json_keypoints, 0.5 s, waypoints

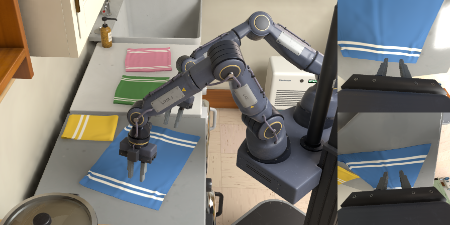R 368 342 69, -14 48 -87, -92 -39 -6, 31. L 232 611 71, -9 20 -98, -89 -45 -1, 31. Camera -645 1219 1117, 61 -52 -60, -66 -75 -1
{"right": {"points": [384.5, 284.5, 173.0, 391.3, 351.6, 70.4, 344.0, 331.7, 67.2]}, "left": {"points": [243.5, 586.6, 187.9, 209.5, 599.4, 70.7, 255.0, 622.1, 71.0]}}

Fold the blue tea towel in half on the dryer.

{"right": {"points": [308.5, 252.6, 156.9, 307.0, 314.3, 50.9, 260.8, 291.8, 50.8]}, "left": {"points": [164.0, 545.7, 170.2, 130.4, 557.0, 52.8, 175.8, 579.6, 52.9]}}
